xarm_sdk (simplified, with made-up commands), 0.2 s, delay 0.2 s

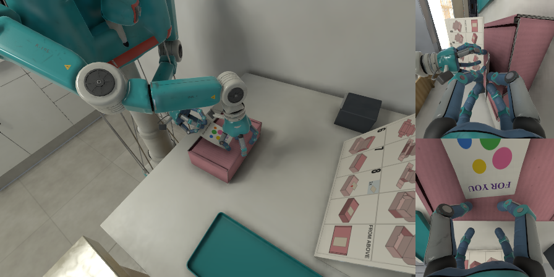R 523 1 91, 14 1 -99, 67 73 10, 61, tips 0 -37 123, 37 0 123, 0 37 123, -37 0 123. L 381 -9 113, 96 6 -26, -13 -72 -68, 15, tips 0 15 122, 13 0 122, 0 -13 121, -13 0 121. Base. Camera 720 -349 605, -45 47 -76, 80 59 -11
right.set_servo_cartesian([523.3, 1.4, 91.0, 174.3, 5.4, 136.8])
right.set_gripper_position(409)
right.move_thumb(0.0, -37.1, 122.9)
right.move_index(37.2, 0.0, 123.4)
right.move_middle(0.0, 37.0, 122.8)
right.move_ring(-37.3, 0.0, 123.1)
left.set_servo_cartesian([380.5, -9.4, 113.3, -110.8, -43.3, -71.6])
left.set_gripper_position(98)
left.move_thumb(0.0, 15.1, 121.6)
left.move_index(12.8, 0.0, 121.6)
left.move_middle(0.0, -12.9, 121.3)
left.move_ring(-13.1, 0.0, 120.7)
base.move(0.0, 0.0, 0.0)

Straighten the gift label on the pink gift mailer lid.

right.set_servo_cartesian([524.0, 1.3, 90.5, 174.5, 5.5, 136.7])
right.set_gripper_position(411)
right.move_thumb(0.0, -37.0, 123.2)
right.move_index(39.4, 0.0, 124.6)
right.move_middle(0.0, 36.5, 122.9)
right.move_ring(-37.5, 0.0, 123.1)
left.set_servo_cartesian([381.9, -9.3, 112.1, -110.9, -43.3, -71.5])
left.set_gripper_position(0)
left.move_thumb(0.0, -0.3, 113.7)
left.move_index(-8.1, 0.0, 107.9)
left.move_middle(0.0, 8.6, 107.8)
left.move_ring(7.6, 0.0, 108.2)
